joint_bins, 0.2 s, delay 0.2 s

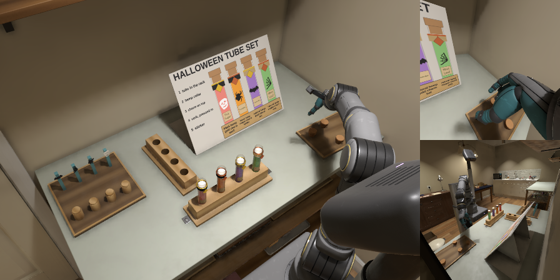R joints 65 13 19 99 3 26 27, 440 -357 162, 38 16 -91, 36 -93 -1, 30, tips 12 11 105, 13 71 105, 5 36 62. Torso joints 503. Base. Camera -71 432 960, 55 -39 -74, -58 -82 0

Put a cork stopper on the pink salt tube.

83 143 91 126 79 143 226 90 128 127 128 128 129 128 128 128 130 128 128 128 128
